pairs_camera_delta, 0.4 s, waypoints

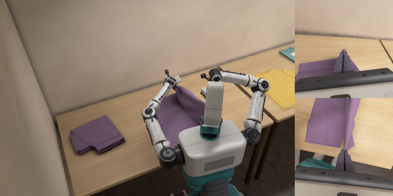R 383 50 1786, 1 69 72, 89 -34 31, 2. L 193 -103 2140, 14 0 99, 84 -53 -12, 4. Base. Camera 2278, -6 -75 -66

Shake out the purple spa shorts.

R: position x=+6 y=+0 z=-1 rotation rx=+0.1 ry=+0.7 rz=+0.6 grip=-2 | L: position x=+11 y=-2 z=+2 rotation rx=+0.1 ry=+0.5 rz=+0.6 grip=-4 | base forward=+0 left=+0 turn_left=+0.3
